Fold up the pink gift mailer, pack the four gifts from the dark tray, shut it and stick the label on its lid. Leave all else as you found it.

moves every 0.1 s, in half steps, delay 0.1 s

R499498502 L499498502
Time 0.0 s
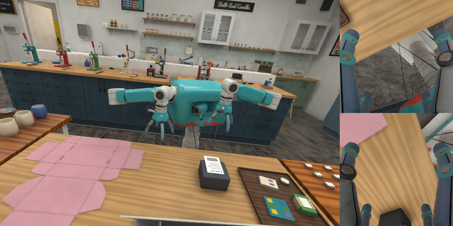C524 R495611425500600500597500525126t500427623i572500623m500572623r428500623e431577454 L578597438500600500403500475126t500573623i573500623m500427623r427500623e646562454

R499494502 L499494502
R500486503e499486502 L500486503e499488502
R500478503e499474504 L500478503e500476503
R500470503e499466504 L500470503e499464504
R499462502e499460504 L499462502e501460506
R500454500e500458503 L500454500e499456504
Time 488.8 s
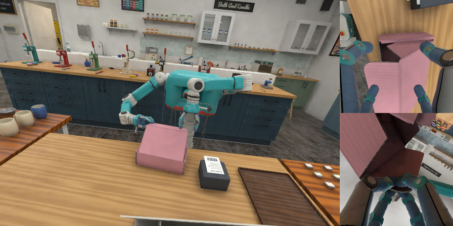C524 R482610443585483450543467584003t500492621i507500621m500509621r493500621e429617541 L530598424497599486554490416093t500554623i553500623m500447623r447500623e598544458

R501502497481500506500t501516489m502473478 L460498498515500495500t500509500i509500500m500491500r490500500
R500498500t501516489m502473478 L462498499514500498500i507500500m500493500
Rt501516489m502473478 L478498501509500500500
Rt501516489m502472478 L494498501
Rt501516489m502472478r525500479
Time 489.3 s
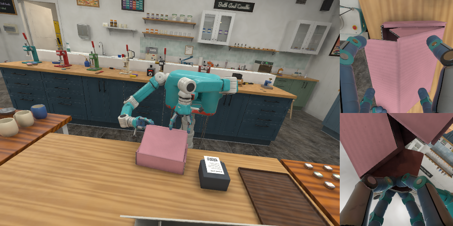C524 R482611442586480453543478587003t500492621i507500621m500509621r493500621e431618540 L522599424499600498554499416113t500563624i563500623m500437623r436500624e585548462

Rt501516489m502472477
Rt501516489m502472477 L501498502r501500500
R502500499492502501500t501516489m502472477 L496506502497498499500
R501502497484502503500t501516489m502472477 L493516503t500499500r499500500
R501504497482500504500t501516489m502472477 L492522506496498502500t500495501i494500501m500506501r505500501
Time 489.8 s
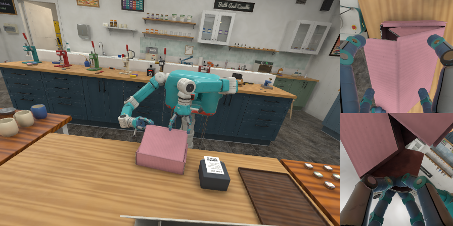C524 R482612442586478453544482588003t500492621i507500621m500509621r493500621e432620539 L521601424500600497555497416114t500564623i563500623m500437623r437500624e584549462

R501504497483500505500t501516489m502472477 L491522504496498502500t500498500i499500500m500502500r501500500
R501504497483502505500t501516489m503472477 L491522504496498500500t500495500i492500501m500508501r508500501
R499504498484502503500t501516489m503472477 L489522505496498500500t500500499i501500499m500499499r500500499
R500500500490500502500t501516489m503472477 L489522505495500502500t500497500i494500500m500506500r506500500
R500498500t501516489m503472477 L491520504496500502500t500501500i502500499m500498499r499500499
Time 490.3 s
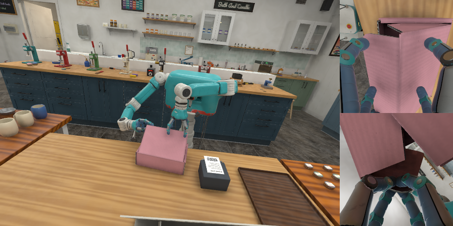C524 R482613441586475456544495590003t500492621i507500621m500509621r493500621e436621537 L518607425499600493556495417104t500559623i558500624m500442624r442500624e583552462

Rt501516489m503472477r525500480 L495512502t500496500i494500500m500506500r506500500
Rt501516490m503472477 L498504501t500501500i501500500m500499500r499500500
Rt501516490m503472477 L501502502t500496500i494500500m500506500r505500500
Rt501516490m503472477 L501502502t500501500i502500500m500498500r498500500
Rt501516489m503472477 Lm500497500
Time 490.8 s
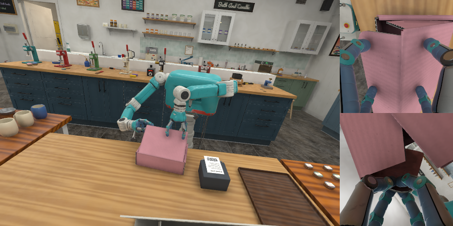C524 R482613441586475456544495590003t500492621i507500621m500509621r493500621e436621537 L517610425499600492556494417099t500557624i555500624m500444623r445500624e582553462

Rt501516489m503472477 Li503500500r497500500
Rt501516489i470500473m503472477 Li503500499m500498499
Rt501516489m503472477 Lm500499499
Rt501516489m503472477
Rt501516489m503472477 Li499500500
Rt501512492i474500479m503476482r520500485 Li499500500
R499496503t501509494i478500483m504480485r517500489 Lm500501501
Rt501505497i488500492m502489493r509500495
Rt500501500i499500500m500499500r501500500
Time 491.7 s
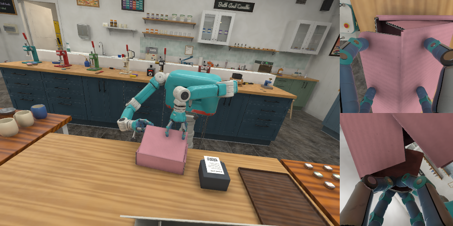C524 R482613441586475456544495590004t500492621i507500621m500509621r493500621e435621537 L517610425499600492556494417104t500558623i558500623m500441623r442500624e582553462

R495498504t500499500i502500500m500502500r499500500
R492498506t500498500i503500500m500503500r498500499
R490500507t500500499i500500499m500500499r500500499 Lm500502500
R488500508t500499500i501500500m500501500r499500499
R486500508t500499499i502500500m500500499 Lm500503500
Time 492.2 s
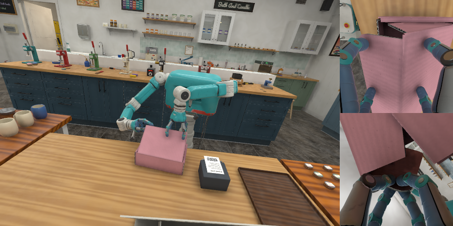C524 R480614442586475456544496590011t500489622i509500621m500513622r490500621e435621538 L517610425499600492556495417105t500558623i558500623m500440623r442500624e582553462

R482500513r499500499
R478498514i501500500 Lm500504500
R477498512m500499499 Li500500501
R479496512t500496501i505500501m500503501r494500502 L500498500498498501500t500498500i495500501m500505501r502500500
R481490511t500495502i506500502m500505502 L500500500496498502500t500493500i488500501m500511501r509500500
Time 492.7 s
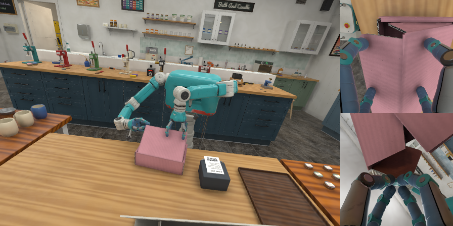C524 R474614445586475456544496590012t500487621i512500621m500513621r488500621e433621540 L517610425499600492556494417104t500558623i558500623m500441623r442500624e582553462

R481488511t500492502i509500502m500508502r491500502 L500502500490500502500t500487500i479500500m500520501r518500500
R481488511 L500504500486500502500t500479499i467500497m500532498r530500498
R482488513t500493501i507500501m500507501r492500501 L501504502484500503500t500479497i470500494m500532495r529500495
R482486513i505500500 L501506502484500503500t500491499i489500498m500516498r514500498
R481486511t500494500i506500500m500506500r494500500 L503506501482500504500t500501500i502500500m500503499r501500499
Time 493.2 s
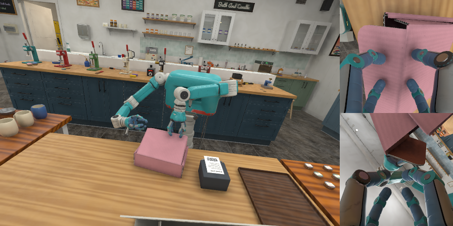C524 R469612448586475456544496590032t500477623i522500623m500522623r478500623e430619543 L517612425496598481556486419050t500534622i525500620m500471621r473500621e587551460

R481486511r496500500 L503506501482500504500t500510501i515500503m500489502r487500502
R486490508 L500508500484500503500t500506501m500488503r487500502
L499506503484500503500t500512500i520500501m500480502r480500501e503486501
R498496501i501500500 L499504503486500502500t500504500i509500500m500487501r491500500
L501504502488500503500t500507500i510500500m500484500r490500500
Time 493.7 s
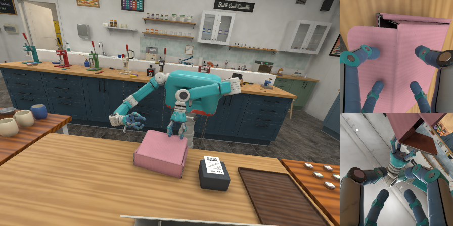C524 R466610449586475456544496590040t500473623i526500623m500526623r474500623e428618544 L517614425493594466557475421078t500547623i545500623m500456623r454500623e589548460

L499504503492500501500m500487499
Lm500488499
hold
L501496502m500496500
Li501500500m500499501
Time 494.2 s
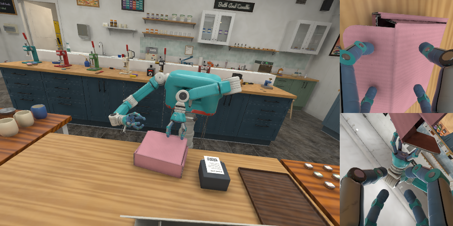C524 R466610449586475456544496590040t500473623i526500623m500526623r474500623e428618544 L517614425493592463557473422094t500551623i550500623m500443622r450500623e590548460

Lm500501501
Lm500502501
R502496504 Lm500503501
R501496508 L502498505m500504500 B503500500
R503496512 L505498511m500506500 B506500500
R505498515 L505498515m500506500 B508500500
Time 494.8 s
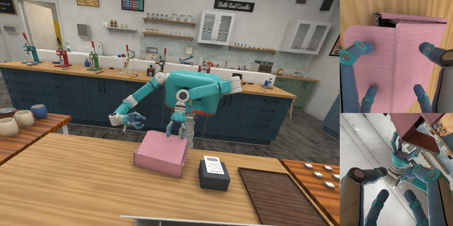C524 R466610449586475456544496590040t500473623i526500623m500527623r474500623e428618544 L517614425492593463557473422093t500551623i551500623m500444623r450500623e590547458

R505498522 L506496519498498501500m500507501 B510500500
R506496524 L508496523 B512500500
R507496525 L509498525m500505500 B513500500
R508496527 L508498527m500504500 B514500500
R509498531 L509498529499500498500 B515500500
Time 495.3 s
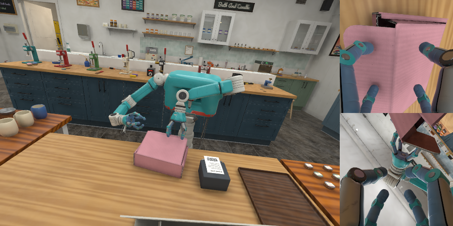C524 R466610449586475456544496590040t500473623i526500623m500527623r474500623e424619545 L517614425492592462557473423088t500551623i551500623m500449623r450500623e590544452

R509498531 L509498529m500504500 B515500500
R508496527 L510498526 B514500500
R507494525 L509498525 B513500500
R506496524 L506498524m500503501 B512500500
R504496520 L504498520m500502501 B510500500
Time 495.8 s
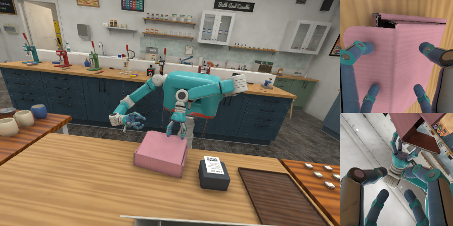C524 R466610449586475456544496590040t500473623i526500623m500527623r474500623e422620545 L517614425493592462557473422087t500551623i551500623m500450623r450500623e590542445

R505496515 L504498514 B508500500
R503496512 L501496508 B506500500
L502498504m500501500
L501498502
hold
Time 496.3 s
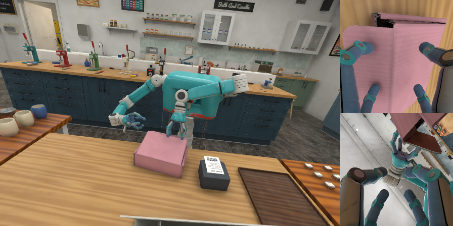C524 R466610449586475456544496590040t500473623i526500623m500527623r474500623e421620545 L517614424493592462557473422087t500551623i551500623m500450623r450500623e590542443

hold
R494496496511502510500t500498500i503500500m500503500r497500500 L500494504498500501500t500502500i503500500m500498500r497500500
R487496490520506520500t500496500i504500500m500504500r495500500 L499490507t500504500i504500500m500495500r496500500
R487494490524506524500t500494500i506500500m500506500r493500500 L500488509496502500500t500508500i508500500m500490500r492500500
R486494489524504524500t500497500i504500500m500504500r496500500 L500488509496502500500t500503500i503500500m500493500r497500500
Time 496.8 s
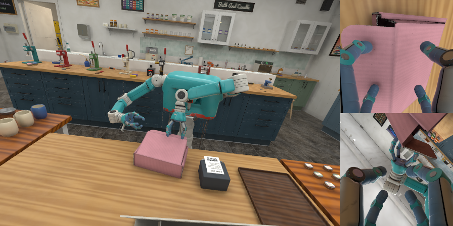C524 R464610447587491452548490587047t500470623i530500623m500530623r470500623e415612546 L517613425492592461557472423095t500555623i555500623m500446623r446500623e590541443

R488494488524504524500t500494500i507500500m500506500r494500500 L501488508496502502500t500508500i508500500m500489499r492500500
R488496488526506524500t500496500i504500500m500504500r496500500 L501488506496502502500t500502500i502500500m500498500r498500500
R489496490527506525500t500493500i507500500m500507500r493500500 L498490510495502502500t500508500i508500500m500493500r492500500
R487496490525506526500t500497500i503500500m500504500r496500500 L496494515494502501500t500502500i502500500m500499500r498500500
R487494490524506524500t500493500i507500500m500507500r493500500 L494498516494504501500t500507500i508500500m500493500r492500500
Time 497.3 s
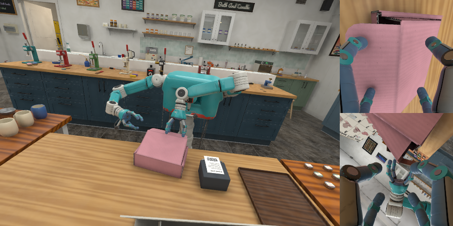C524 R460611444583523449555482582062t500462623i537500623m500537623r462500623e407594543 L516611428490590457556469423113t500563623i562500623m500437623r438500624e589539444

R489494490524506524500t500497500i504500500m500504500r496500500 L495498513t500502500i503500500m500498500r497500500
R489494490524506524500t500493500i508500500m500508500r492500500 L495496513496504502500t500506500i507500500m500492500r493500500
R489496490524506524500t500497500i504500500m500504500r496500500 L493496514494504501500t500502500i502500500m500497500r498500500
R487496490526506524500t500492500i508500500m500508500r492500500 L494496516494504501500t500506500i506500500m500494500r494500500
R488496488526506524500t500496500i504500500m500504500r497500500 L496498515495504502500
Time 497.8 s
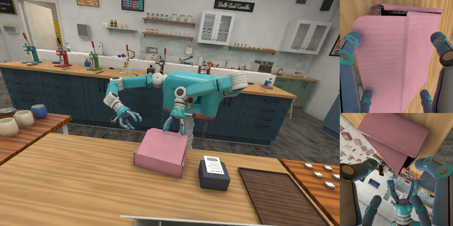C524 R456612440572552453564477573077t500455623i545500623m500545623r455500623e404578536 L514611431488588453553466422126t500569623i570500623m500429623r430500624e587538445

R495504483524504524500t500492500i508500500m500508500r492500500 L499504513495502502500i503500500
R503510477524504524500t500496500i504500500m500504500r496500500 L503508516492500501500
R507514475524506524500t500493500i508500500m500508500r492500500 L504508518492500501500
R507514477524506524500t500497500i504500500m500504500r496500500 L503508516492500501500m500501500
R507514477524506524500t500493500i508500500m500508500r492500500 L505510517492500501500r501500500
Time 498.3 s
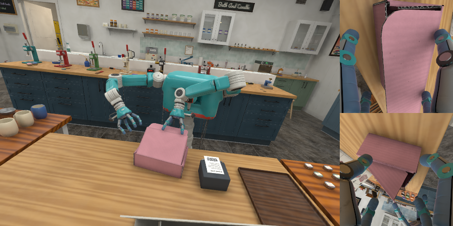C524 R456616435555576465573477565095t500446623i554500624m500554623r446500623e407572523 L515614435486584447553462424126t500573623i573500623m500427623r426500623e585538446

R508514474523506523500t500497500i503500500m500503500r497500500 L505508517495500502500
R508514474523506523500t500493500i507500500m500507500r492500500 L503504512496500502500
R508516474524504524500t500498500i502500500m500502500r497500500
R508516474524504524500t500492500i508500500m500508500r492500500 Lr502500500
R508514474523506523500t500497500i503500500m500503500r498500500 L501496502t500498500
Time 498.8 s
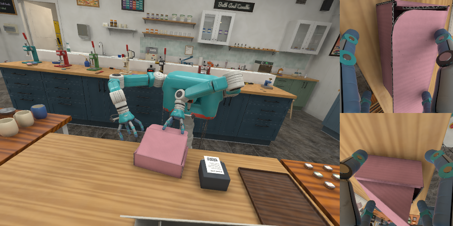C524 R458621428536592482580480556109t500439624i561500624m500561624r438500624e416569506 L515616437485582445553460426126t500574623i573500623m500428623r427500623e584538446

R509514476521506523500t500492500i508500500m500508500r492500500
R508512479521504523500
R505506487513502514500i505500499
R502500495504502505500 Lr500500501
Lt500500501
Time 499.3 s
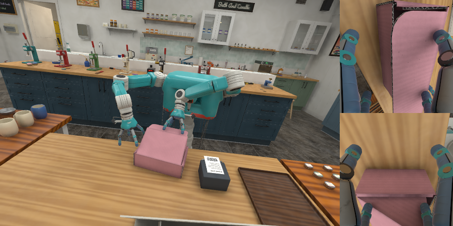C524 R459625423521598495585484550125t500431624i569500623m500569624r430500624e425567495 L515615437485582445553460426126t500572623i573500623m500428623r428500623e584538446

hold
Lt500501500
R501498502
hold
L500500500
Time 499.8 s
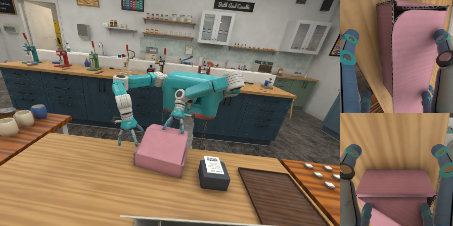C524 R459625423521598495585484550125t500430624i570500623m500569624r430500624e425567495 L515615437485582445553460426126t500573623i573500623m500428623r427500623e584538446

hold
Lr500500499
Lt500499500
hold
R501498502
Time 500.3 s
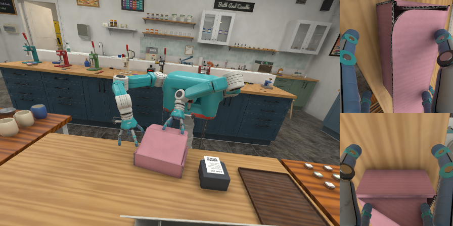C524 R459625423521598495585484550125t500430624i570500623m500569624r430500624e425567495 L515616437485582445553460426126t500573623i573500623m500428623r427500622e584538446

R501502502
R502506499 Lt500499501r501500501
R502508499
R502508499
R502506499
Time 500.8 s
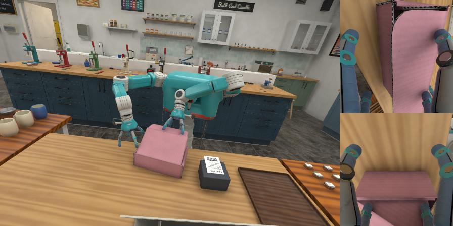C524 R459627423521598495585484551125t500430624i570500623m500569624r430500624e425569494 L515616437485582445553460426126t500573623i573500623m500428623r427500623e584538446

R500506500 L500494500502500499500
R500504500 L498488496504500498500r501500501
R501502502 L498482495506500499500t500499500
R501500502 L499480494506502499500
R499502503 L499482492506502499500
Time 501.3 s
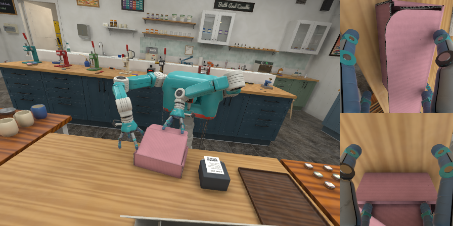C524 R459629422521598495585484550125t500430624i570500623m500569624r430500624e426569494 L515613436486584448553462424126t500572623i573500623m500428623r428500624e586537446

R499502503 L497482493505500498500t500501500
R499502503 L498482495505500498500r500500499
R499502503r501500500 L498482495506500499500
L500484496506500499500
R501502502 L500486496505500498500e503492503
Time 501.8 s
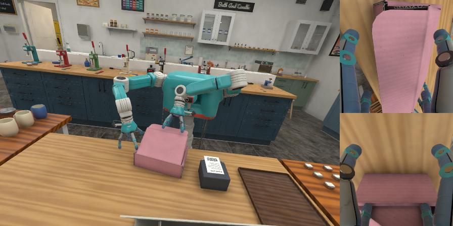C524 R459629423521598494585484551126t500430624i570500623m500570623r430500623e425570494 L514609434487587453552466422126t500573623i573500623m500428623r428500623e588536445

Rr502500500 L498484495507500497500r499500500
Rm500499500 L498482495507500497500
L499484494506500499500
L498484496506500499500
L497486499
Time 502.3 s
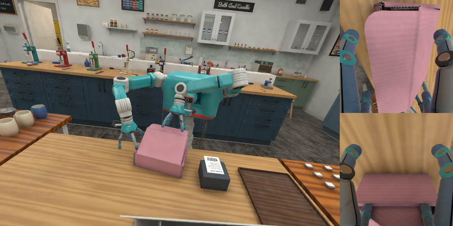C524 R459630422522597494585484550126t500430624i570500623m500570623r430500622e425570494 L514606432488590459551470420126t500573623i573500623m500428623r427500623e589535446

Rr503500501 L500492500502500499500
hold
Rm500498500 L500496500
hold
L500498500
R499502503m500498501r504500502 L499500498
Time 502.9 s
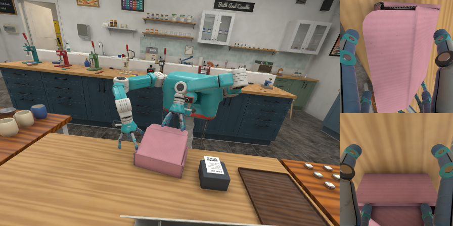C524 R459630422522597494585484550126t500430624i570500623m500570622r430500622e425570494 L514605432489591460551471419126t500573623i573500623m500428623r427500623e589535446

L498502496
R499504503 L498502496
L498500496
L500498496
Rm500497502r505500502 L500498496
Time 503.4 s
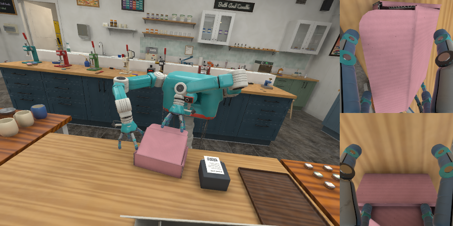C524 R459630422522597494585484551126t500430624i570500623m500570623r430500623e425570495 L513606431489591459551470419126t500573623i573500623m500428623r427500623e588536445

L500498496498500501500
L498500496
L499500498497500499500
L499500498496500500500
Rr505500501 L499500498495500502500
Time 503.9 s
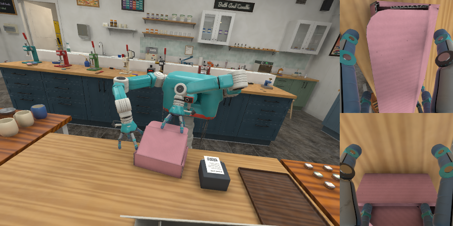C524 R459630422522597494585484551126t500430624i570500623m500570623r430500623e425570495 L513607429489590458551469420126t500573623i573500623m500427623r427500623e588537445

L498502501495500502500
L498504501494500501500
Rm500496501r505500502 L498504501492500501500
L499504498493500503500
Rr506500502 L501502497493500503500
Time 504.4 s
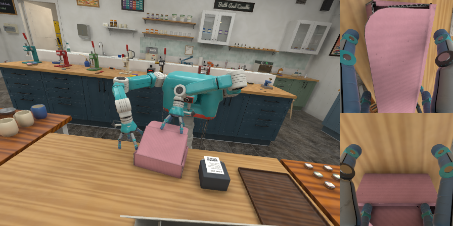C524 R459630422522597494585484551126t500430624i570500623m500570623r430500623e425570495 L513609429487587453552465422126t500573623i573500623m500427623r427500623e587537446

L501504497494500501500
L498504496494500501500
L498504496495500502500
L498504496496500502500
Rm500495501 L500504496496500502500
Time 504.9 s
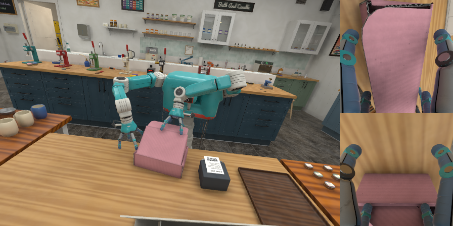C524 R459630422522597494585484551126t500430624i570500623m500570623r430500623e425570495 L513610428485584448553462424126t500573623i573500623m500427623r427500623e586538446

L498502496495500502500
L498502496494500501500
L498502496496500500500
L498502496496500502500
L498500496496500502500
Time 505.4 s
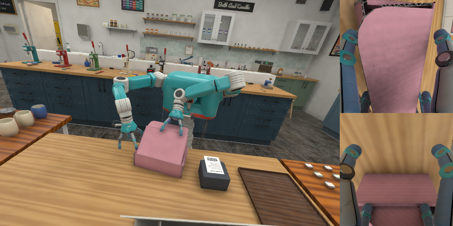C524 R459630422522597494585484550126t500430624i570500623m500570623r430500623e425570495 L512612426485582444553459426126t500573623i573500623m500427623r427500623e586538446

Rr507500502
Rm500495502
hold
hold
L503490507504500498500
L503484512507500497500
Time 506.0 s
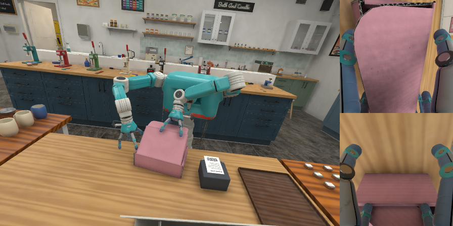C524 R459630422522597494585484551126t500430624i570500623m500570623r430500623e425570495 L512612426485582444553459426126t500573623i573500623m500427623r427500623e586538446

L502482510515500495500
L501482508524500494500
L501484506527500492500
L501484506527500492500
Rm500494502 L501486502527500492500
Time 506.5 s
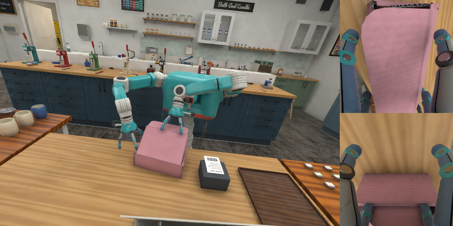C524 R459630422522597494585484551126t500430624i570500623m500570623r430500623e425570495 L513608429490592462551472419126t500573623i573500623m500427623r427500623e588539445

L502488499525500493500
L500488500525500493500
L497490499525500493500
L498494496520500496500
L499498498514500496500
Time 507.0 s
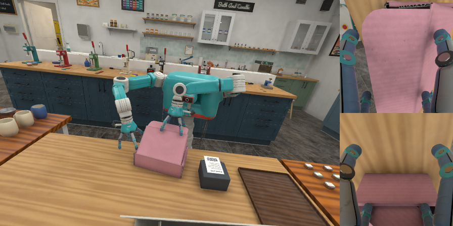C524 R459630422522597494585484551126t500430624i570500623m500570623r430500623e425570495 L513607429495599484550489414126t500573623i573500623m500427623r427500623e587543444

L499500498510500498500
L498500496510500498500
L500498496507500497500
L498498496
L499500498504500498500
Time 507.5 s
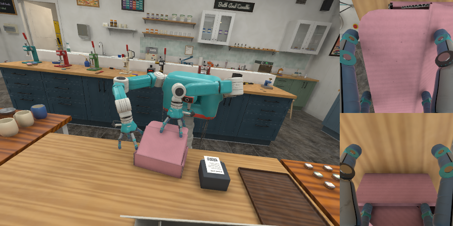C524 R459630422522597494585484551126t500430624i570500623m500570623r431500623e425570495 L513607428498600492549494413126t500573623i573500623m500427623r427500623e585545444

L499502498
L499502498498500501500
L500502500493500503500
L501504502488500503500t500499500
L501504502488500503500
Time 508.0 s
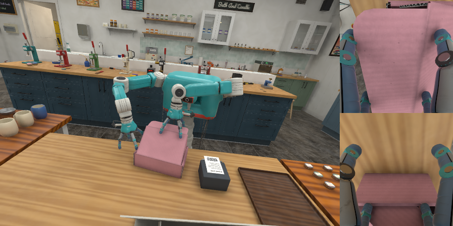C524 R459630422522597494585484551126t500430624i570500623m500570623r431500623e425570495 L512609427497599488549491414126t500573623i573500623m500427623r427500623e585545443

L500504500488500503500
L502504499488500503500t500499500
L500504500488500503500
L499504498488500503500r501500501
L499504498488500503500e499488503
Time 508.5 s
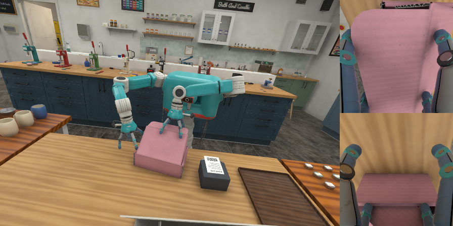C524 R459630423522597494585484550126t500430624i570500623m500570623r431500623e425570495 L512610427494597477550483415126t500573623i573500623m500427623r427500623e587543443

L498504496488500503500i499500500
L498506496491500504500
Rm500494502 L499506498491500504500
L499504498r501500500
hold
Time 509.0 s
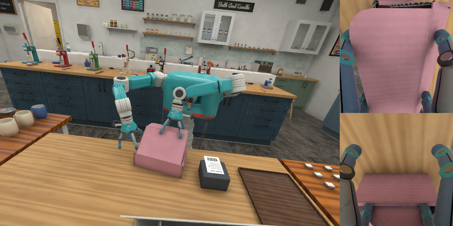C524 R459630423522597494585484550125t500430624i570500623m500569623r431500623e425570495 L512612426491594469550477417126t500573623i573500623m500427623r427500623e587542444

Li498500501
hold
Lr501500500
L499500498496500500500m500502501
L498502496492500501500
L498504495492500501500t500500501
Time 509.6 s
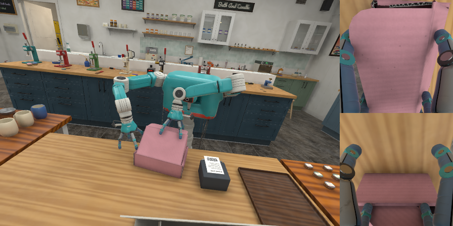C524 R459630423522597494585484550125t500430624i570500623m500569623r431500623e425570495 L512612426491593466550475417126t500573623i573500623m500427623r427500623e586541444

L498504495493498503500
Rm500495502 L498504495493500503500
L497504493492500501500i498500502r502500501
L497506493494498501500
L497506493494498501500t500498500
